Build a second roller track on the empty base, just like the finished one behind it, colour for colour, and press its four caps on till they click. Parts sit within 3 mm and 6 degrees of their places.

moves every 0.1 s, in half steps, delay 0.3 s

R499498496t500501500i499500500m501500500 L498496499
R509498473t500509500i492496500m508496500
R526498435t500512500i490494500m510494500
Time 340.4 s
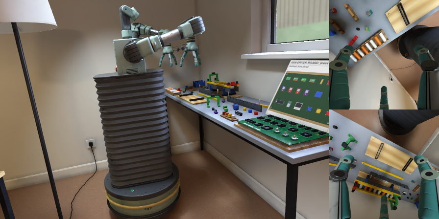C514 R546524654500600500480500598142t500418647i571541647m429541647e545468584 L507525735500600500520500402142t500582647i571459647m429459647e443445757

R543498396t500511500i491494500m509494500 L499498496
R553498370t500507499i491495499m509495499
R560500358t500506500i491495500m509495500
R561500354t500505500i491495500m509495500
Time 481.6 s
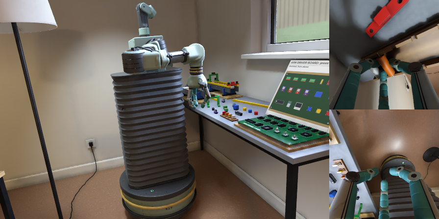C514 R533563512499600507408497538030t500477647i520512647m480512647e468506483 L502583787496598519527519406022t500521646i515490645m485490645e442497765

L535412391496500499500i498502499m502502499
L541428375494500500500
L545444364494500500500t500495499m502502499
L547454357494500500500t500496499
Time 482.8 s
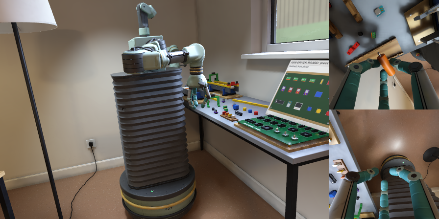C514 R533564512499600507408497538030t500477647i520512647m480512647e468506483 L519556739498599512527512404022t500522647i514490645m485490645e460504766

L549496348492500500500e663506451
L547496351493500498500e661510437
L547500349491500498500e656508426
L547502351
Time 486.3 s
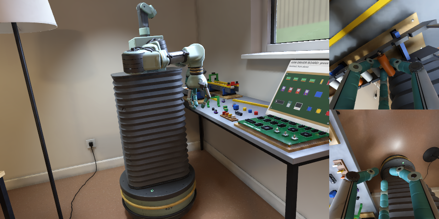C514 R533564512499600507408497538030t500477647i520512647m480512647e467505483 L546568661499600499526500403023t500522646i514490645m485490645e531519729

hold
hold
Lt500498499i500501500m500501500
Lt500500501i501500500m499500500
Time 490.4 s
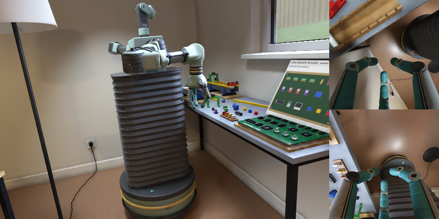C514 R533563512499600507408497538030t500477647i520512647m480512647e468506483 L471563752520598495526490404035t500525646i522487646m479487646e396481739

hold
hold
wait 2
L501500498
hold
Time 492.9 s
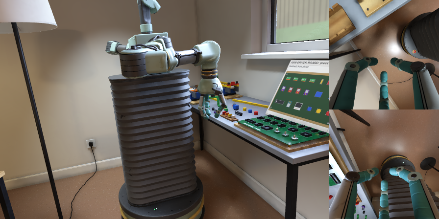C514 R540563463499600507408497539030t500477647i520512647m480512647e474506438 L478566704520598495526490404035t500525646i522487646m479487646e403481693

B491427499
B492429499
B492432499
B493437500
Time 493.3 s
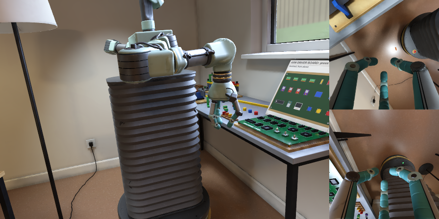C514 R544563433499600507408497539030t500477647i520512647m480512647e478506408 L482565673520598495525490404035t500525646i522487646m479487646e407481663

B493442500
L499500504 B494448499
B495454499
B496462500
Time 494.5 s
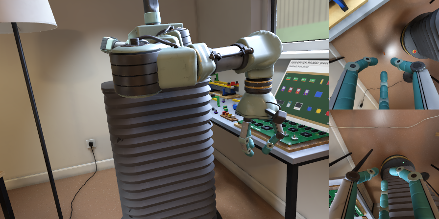C514 R551564383499600507408497539030t500477647i520512647m480512647e486506355 L490565624520598495525490404035t500525646i522487646m479487646e416481610

hold
B499504501
B496514505
B491527509
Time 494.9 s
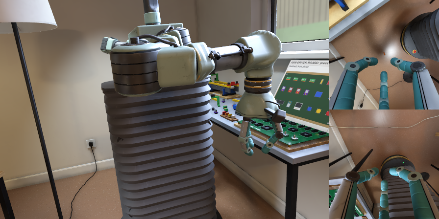C514 R551563383499600507408497539030t500477647i520512647m480512647e486506355 L490565624520598495525490404035t500525646i522487646m479487646e416481610

B487539514
B484550517
B482557520
B480562521
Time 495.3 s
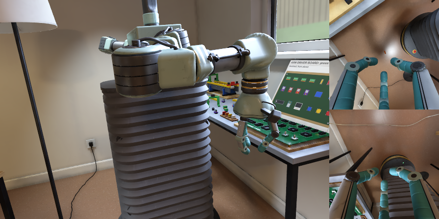C514 R550564390499600507407496538030t500477647i520512647m480512647e485506359 L485565630519598496527491404035t500525646i522487646m479487646e411481614

B480563522
B480562521
B481558520
B483551518
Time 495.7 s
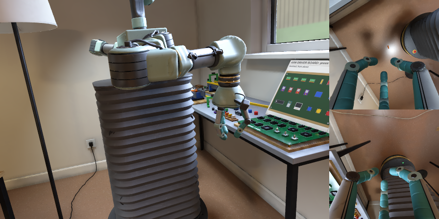C514 R541563415499600507405497532030t500477647i520512647m480512647e479506379 L462566651520598497532490406035t500525646i522487646m479487646e392481629

B487541514
B491529510
B495516506
hold
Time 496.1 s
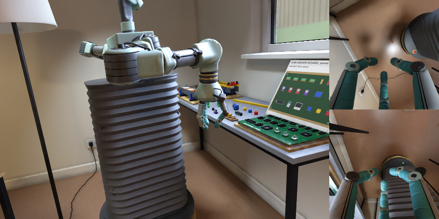C514 R531563439499600506404497527030t500477647i520512647m480512647e472506400 L440566670521598498537490408035t500525646i522487646m479487646e370481645

hold
hold
hold
hold
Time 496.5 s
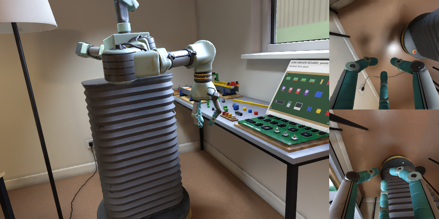C514 R529563444499600507403497526030t500477647i520512647m480512647e469506407 L434565674520598498539490408035t500525646i522487646m479487646e363481649

hold
hold
hold
hold
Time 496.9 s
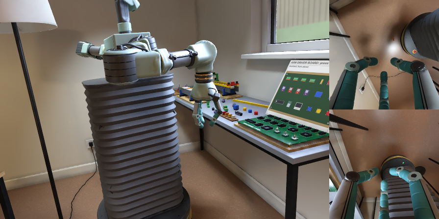C514 R530563444498600507403497526030t500477647i520512647m480512647e469506406 L434565674520598498539490408035t500525646i522487646m479487646e363481649

R500500500 L500500500
R500506500e500508500 L500506500e500508500
R500516500e500518500 L500516500e500518500
R500528500e500530500 L500528500e500530500
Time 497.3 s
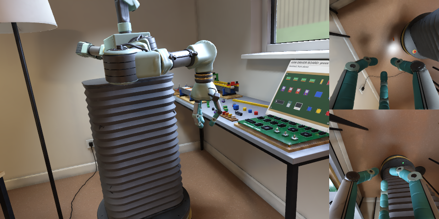C514 R530564444498600507403497526030t500477647i520512647m480512647e469506406 L435565674520598498539490408035t500525646i522487646m479487646e363481649

R500538500e500542500 L500538500e500542500
R500550500e500550500 L500550500e500550500
R500560500e500558500 L500560500e501558502
R500566500e500560500 L500566500e501560504
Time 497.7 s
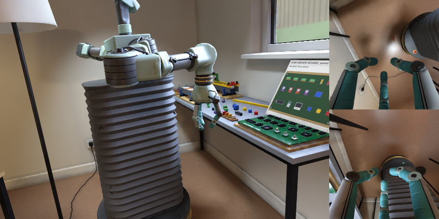C514 R530566444498600507403497526030t500477647i520512647m480512647e469508406 L434568674520598498539490408035t500525646i522487646m479487646e363483649

R500562500e500558500 L500562500e501558502
R500558500e500558500 L500558500e500558500
R500560500e498560501 L498560501e500560500
R500554500e500556500 L498554501e500556500
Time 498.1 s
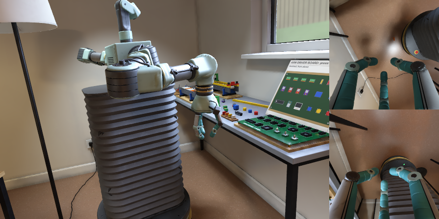C514 R530575444498600507403497526030t500477647i520512647m480512647e469516407 L435577674520598498539490408035t500525646i522487646m479487646e363491650

R498552501e500552500 L498552501e500552500
R500552500e500554500 L500552500e500554500
R500554500e500554500 L500554500e500554500
R500554500e500556500 L499554498e500556500
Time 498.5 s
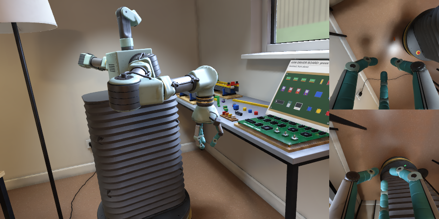C514 R530585444498600507403497526030t500477647i520512647m480512647e469524407 L434586674520598498539490408035t500525646i522487646m479487646e363500650

R500550500e500554500 L499550498e500554500
R500548500e500550500 L500548500e500550500
R500548500e500550500 L500548500e500550500
R500550500e500550500 L500550500e500550500
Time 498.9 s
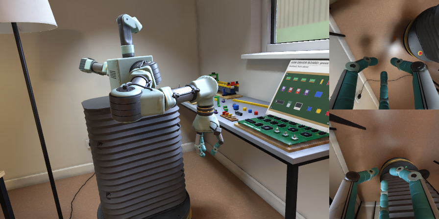C514 R530593444498600507403497526030t500477647i520512647m480512647e469533407 L434595674520598498539490408035t500525646i522487646m479487646e363508650

R500548500e500552500 L500548500e500552500
R500546500e500550500 L500546500e500550500
R499546498e500548500 L500546500e500548500
R499550498e500550500 L500548500e500550500
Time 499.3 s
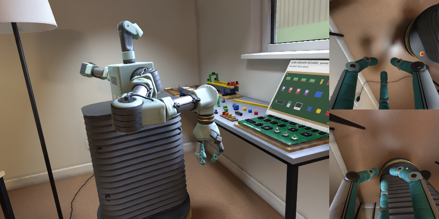C514 R530600444498600507403497526030t500477647i520512647m480512647e469540407 L434602674520598498539490408035t500525646i522487646m479487646e363516650

R499552498e500552500 L500550500e500552500
R500550500e500554500 L500550500e500554500
R500548500e500552500 L500550500e500552500
R500550500e500552500 L500552500e500552500
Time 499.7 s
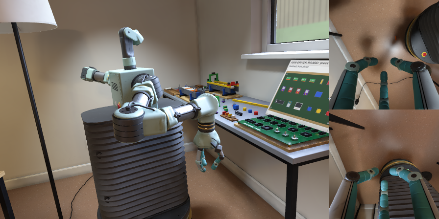C514 R530608444498600507403497526030t500477647i520512647m480512647e469548407 L434610674520598498539490408035t500525646i522487646m479487646e363524650

R500552500e500552500 L500552500e500552500
R498552501e500552500 L500552500e500552500
R498554501e500554500 L500552500e500554500
R500554500e500556500 L500554500e500556500
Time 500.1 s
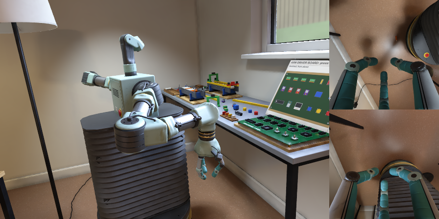C514 R530616444498600507403497526030t500477647i520512647m480512647e469556407 L434618674520598498539490408035t500525646i522487646m479487646e363532650

R500552500e500556500 L499552498e499556498
R500550500e500556500 L499550498e499556498
R500544500e500554500 L500544500e497552497
R500536500e500548500 L500536500e497546497
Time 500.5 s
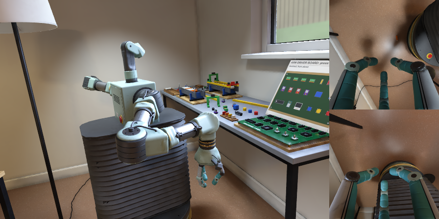C514 R530624444498600507403497526030t500477647i520512647m480512647e469564407 L435626674520598498539490408035t500525646i522487646m479487646e363540650

R500526500e500534500 L500526500e499534496
hold
hold
hold
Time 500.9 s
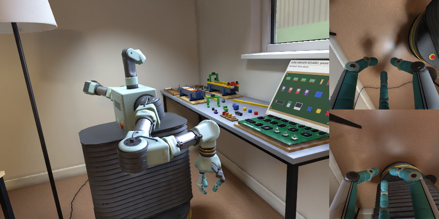C514 R530631444499600507403497526030t500477647i520512647m480512647e469572407 L434633674520598498539490408035t500525646i522487646m479487646e363548650

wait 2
L533514500502502506500i499501500m501501500
L566530499503506510500t500497499i495503498m505504498
L604550495502510516500t500500501i499501500m500501500
L622566492503512518500t500497500i496502499m504502499
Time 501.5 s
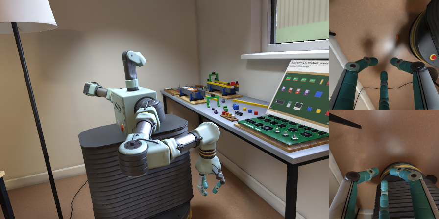C514 R530632444499600507403497526030t500477647i520512647m480512647e469574406 L434634674520598498539490408035t500525646i522487646m479487646e363550649

L629580487503512518500t500499501i501500501m499499501
L628592483505514517500t500498499i498501499m503501499
L620602477504514515500t500501500i502499501m498499501
L611612473504516514500t500500501i501499501m499500501
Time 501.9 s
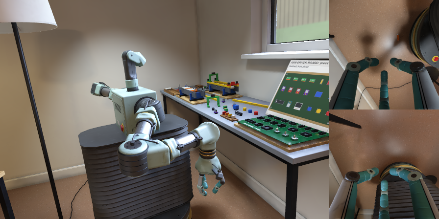C514 R530632444498600507403497526030t500477647i520512647m480512647e469574406 L446640673514599498535494407030t500524646i519489646m481489646e375554663

L595620469503516512500t500500501
L581630464502516508500
L563636458502516506500e633580525
L548642454501514504500
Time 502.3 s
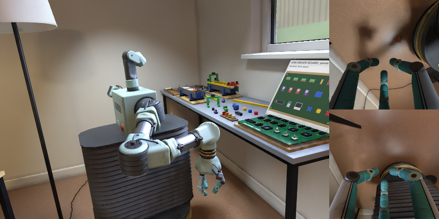C514 R530632444498600507403497526030t500477647i520512647m480512647e469574406 L465655671505600499529498404029t500523646i519489646m481489646e400565680

L530644451501514502500
L517648448500512500500
L502648446499512498500
L491648444499510498500
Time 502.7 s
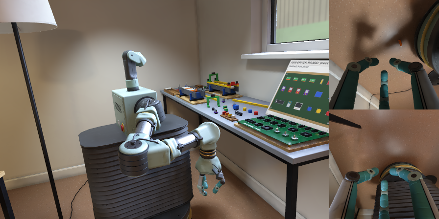C514 R530632444498600507403497526030t500477647i520512647m480512647e469574406 L476675665500600500521500402030t500523647i520488647m481489647e421577685

L478644442501510498500
L470642440502508499500
L459640438e529600455
L451638439500506500500
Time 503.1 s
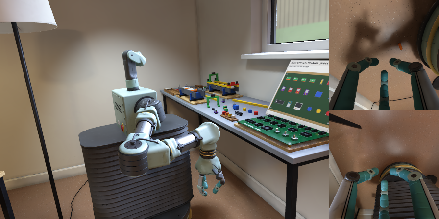C514 R530632444498600507403497526030t500477647i520512647m480512647e469574406 L478698657499600500515500401030t500523647i520488647m481489647e433591683

L442634439
L436632438
L435628441499502498500
L440626444e479600421
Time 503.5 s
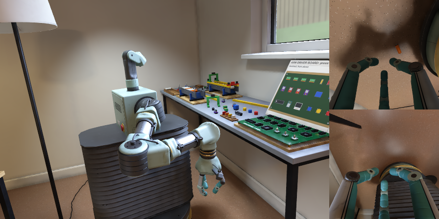C514 R530632444498600507403497526030t500477647i520512647m480512647e469574406 L473720649499600500512500401030t500523647i520488647m481489647e439607677

L451618455e479590421
L463604469e486578425
L476572481
L487540491
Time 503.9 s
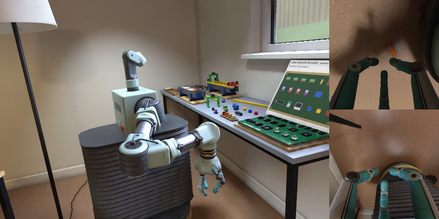C514 R530632444498600507403497526030t500477647i520512647m480512647e469574406 L463740640500600500510500400030t500523647i520488647m481489647e438622667

hold
hold
hold
hold
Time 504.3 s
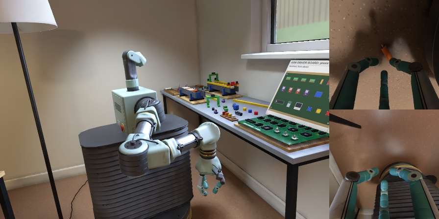C514 R530632444498600507403497526030t500477647i520512647m480512647e469574406 L459753636500600500510500400030t500523647i520488647m481489647e436632658

L501522496500502500500t500503500i502499500m497498500
L500542492500504500500t500504500i504498500m496498500
L499560490
L500564494m498499500
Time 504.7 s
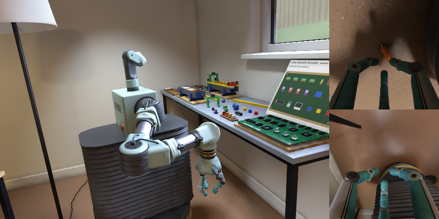C514 R530632444498600507403497526030t500477647i520512647m480512647e469574406 L459754636500600500510500400030t500523647i520488647m480489647e436632657

L501558498
L502548499
L500530500
hold
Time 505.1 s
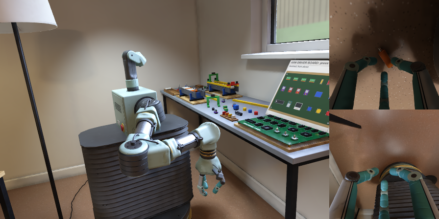C514 R530632444498600507403497526030t500477647i520512647m480512647e469574406 L459763634500600500508500400038t500527647i523486647m477487647e439637651

hold
hold
hold
hold
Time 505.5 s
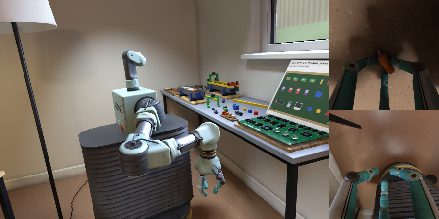C514 R530632444498600507403497526030t500477647i520512647m480512647e469574406 L459768634500600500508500400038t500527647i524486647m477487647e442641644

L500506500
L500510500
L500510500
L500506500
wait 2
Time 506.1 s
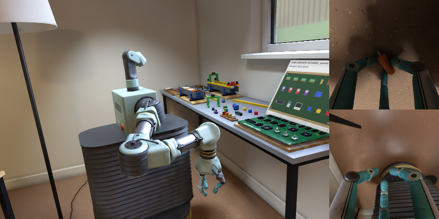C514 R530632444498600507403497526030t500477647i520512647m480512647e469574406 L459768634500600500508500400038t500527647i524486647m477487647e442642643

hold
Lt500495500i497502500m504502500
L500504500t500494500i496503500
Lm505502500
Lt500494499i496503500m505503500
Lt500496499i498501499m503502499
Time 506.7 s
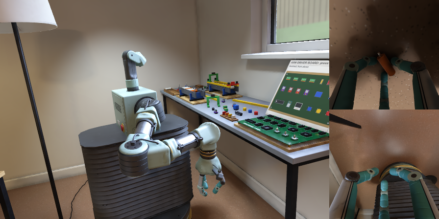C514 R530632444498600507403497526030t500477647i520512647m480512647e469574406 L459769635500600500508500400038t500526647i523486647m477487647e443642642

Lt500493497i494503497m507505497
Lt500490496i490505495m511506495
L501504502t500489496i491506496m511506495
Li494506497m506505497
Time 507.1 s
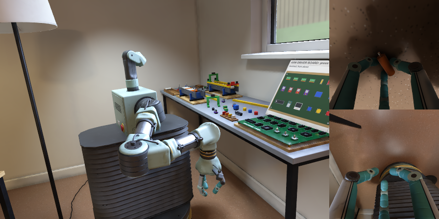C514 R530633444498600507403497526030t500477647i520512647m480512647e469574406 L459769634500600499508500400030t500523647i519489647m480489647e443642642

Li496505498m504505498
hold
hold
L501492502t500492497i499504499m501504499
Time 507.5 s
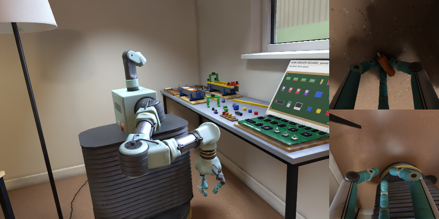C514 R530632444498600507403497526030t500477647i520512647m480512647e469574406 L459769634500600499508499400019t500521646i512491644m489490644e443643642

L501478502500500500500t500493497i500503499m500503499
L500458500t500493498i501503500m499503500
L504438499500500500500t500494498i502503500
L508410506m499503500
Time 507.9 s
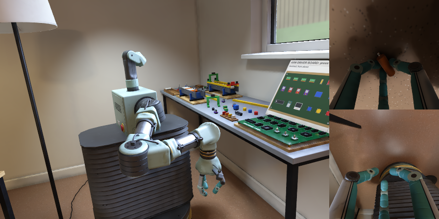C514 R530632444498600507403497526030t500477647i520512647m480512647e469574406 L459769634500600499508500400018t500521646i511490644m489490644e443643642

L516386514502498499500t500495498
L529368525502496499500
L540360535i501502500
L549358543500496500500
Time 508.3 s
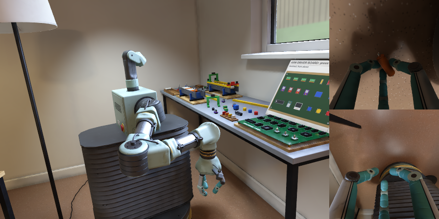C514 R530632444498600507403497526030t500477647i520512647m480512647e469574406 L459760634499600500508500400019t500521647i512490644m488490644e439638650

L553360550500496500500m499502500
L556360554t500495498e505400575
L554360556498496501500e503400567
L552360555498494501500e500398562
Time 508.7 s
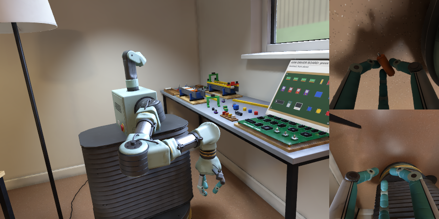C514 R530632444498600507403497526030t500477647i520512647m480512647e469574406 L465739640500600501510501400019t500521647i512490644m488490644e436624665

L547358552498492501500
L543356546500490500500
L540352541500490500500
L535348532500490500500
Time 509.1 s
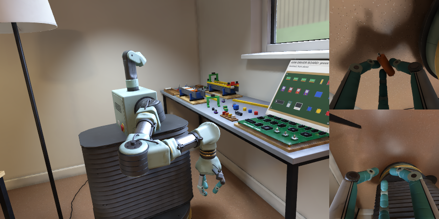C514 R530632444498600507403497526030t500477647i520512647m480512647e469574406 L473718648500600500512500401020t500522647i512490644m488490644e436609676

L531346525500488500500
L525344516500486500500
L519344509500486500500
L515342502500486500500
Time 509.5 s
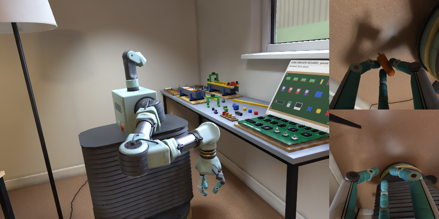C514 R530632444498600507403497526030t500477647i520512647m480512647e469574406 L480696654500600500518500402020t500522647i512490644m488490644e434595682

L512342497498486501500
L508342492499486502500
L505342488501486502500
L502342485501486502500
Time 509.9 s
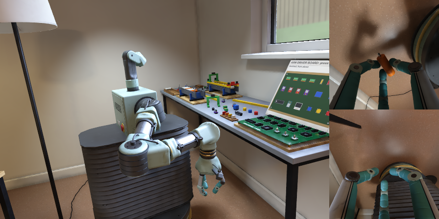C514 R530632444498600507403497526030t500477647i520512647m480512647e469574406 L483673656501600501525500403020t500522647i512490644m488490644e429583685

L499342482500486500500
L497342480500486500500
L497346480500488500500
L495360481500490500500e507456502
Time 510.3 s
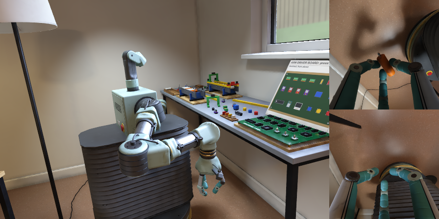C514 R530632444498600507403497526030t500477647i520512647m480512647e469574406 L484649654500600500532500405020t500522647i512490644m488490644e425574686

L496382485501492502500e509462504
L497420488e509474504
Le507484502
hold
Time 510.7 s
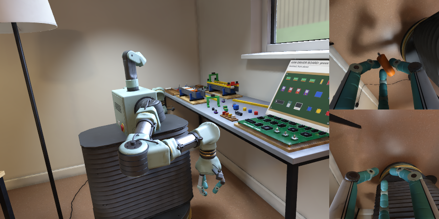C514 R530632444498600507403497526030t500477647i520512647m480512647e469574406 L484626651501600500538500407020t500522647i512490644m488490644e423567687

hold
hold
hold
R498496501 L498496501
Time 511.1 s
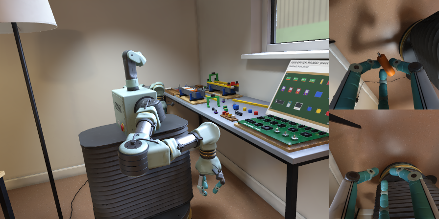C514 R530632444498600507403497526030t500477647i520512647m480512647e469574406 L483619650500600501540501408020t500522647i512490644m488490644e425564687

R498490501 L498490501
R498482501e500486500 L498480501e498480501
R498470501e500474500 L500470500e498468501
R499458498e500460500 L500458500e498454501
R499448498e500450500 L499448498e498448501
R499436498e502440499 L498436499e498442501
